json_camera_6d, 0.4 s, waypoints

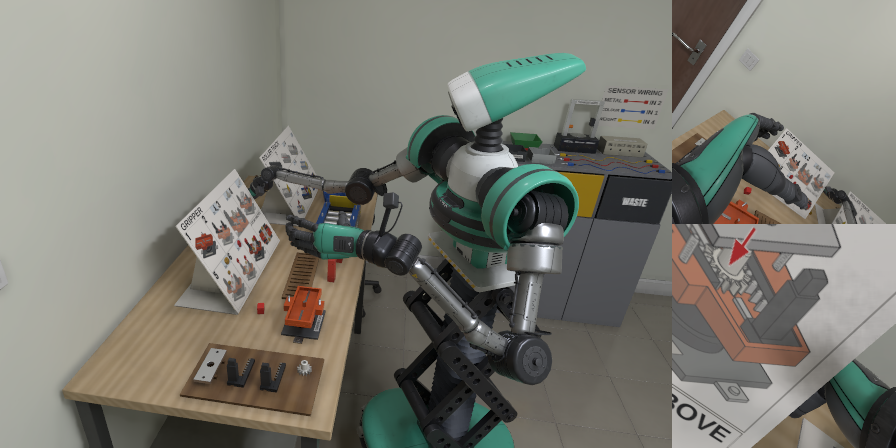R -346 -8 1710, -8 88 47, -100 -10 2, 38, tips 15 20 124, 24 73 125, 6 74 125, -10 41 66, -21 39 59. L -41 -12 1007, -36 -35 86, 93 -12 34, 96, tips 15 12 123, 21 -106 124, 4 -106 125, -13 -107 122, -28 -104 102. Base. Camera 1686, 3 -88 -47
{"right": {"position": [-0.346, -0.008, 1.710], "rotation": [-0.060, 0.462, -0.885, -0.995, -0.096, 0.018], "gripper": 0.038, "thumb": [0.015, 0.020, 0.124], "index": [0.024, 0.073, 0.125], "middle": [0.006, 0.074, 0.125], "ring": [-0.010, 0.041, 0.066], "little": [-0.021, 0.039, 0.059]}, "left": {"position": [-0.041, -0.012, 1.007], "rotation": [0.014, -0.929, -0.371, 0.932, -0.122, 0.342], "gripper": 0.096, "thumb": [0.015, 0.012, 0.123], "index": [0.021, -0.106, 0.124], "middle": [0.004, -0.106, 0.125], "ring": [-0.013, -0.107, 0.122], "little": [-0.028, -0.104, 0.102]}, "base": [0.000, 0.000, 0.000]}

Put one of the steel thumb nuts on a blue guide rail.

{"right": {"position": [-0.340, 0.021, 1.727], "rotation": [-0.060, 0.462, -0.885, -0.995, -0.096, 0.018], "gripper": 0.044, "thumb": [0.015, 0.017, 0.124], "index": [0.024, 0.076, 0.125], "middle": [0.006, 0.076, 0.125], "ring": [-0.010, 0.041, 0.066], "little": [-0.021, 0.039, 0.060]}, "left": {"position": [-0.041, -0.012, 1.007], "rotation": [0.014, -0.929, -0.370, 0.932, -0.122, 0.342], "gripper": 0.096, "thumb": [0.015, 0.012, 0.123], "index": [0.021, -0.106, 0.124], "middle": [0.004, -0.106, 0.125], "ring": [-0.013, -0.107, 0.122], "little": [-0.028, -0.104, 0.102]}, "base": [0.000, 0.000, 0.000]}
